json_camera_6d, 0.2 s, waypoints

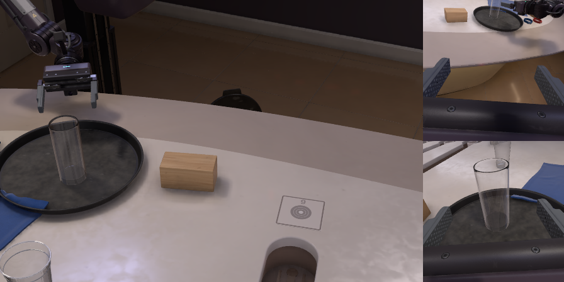R -335 -85 1432, 13 73 -68, -99 9 -10, 110. L 168 -489 1770, -59 67 -45, -80 -41 43, 110. Camera 1830, -2 -82 -57
{"right": {"position": [-0.335, -0.085, 1.432], "rotation": [0.006, -0.682, -0.731, -0.991, 0.094, -0.096], "gripper": 0.110}, "left": {"position": [0.168, -0.489, 1.770], "rotation": [-0.108, -0.614, -0.782, -0.802, -0.411, 0.433], "gripper": 0.110}}

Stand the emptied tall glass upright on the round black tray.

{"right": {"position": [-0.336, -0.094, 1.433], "rotation": [0.004, -0.682, -0.731, -0.991, 0.095, -0.094], "gripper": 0.110}, "left": {"position": [0.168, -0.489, 1.770], "rotation": [-0.108, -0.614, -0.781, -0.803, -0.410, 0.434], "gripper": 0.110}}
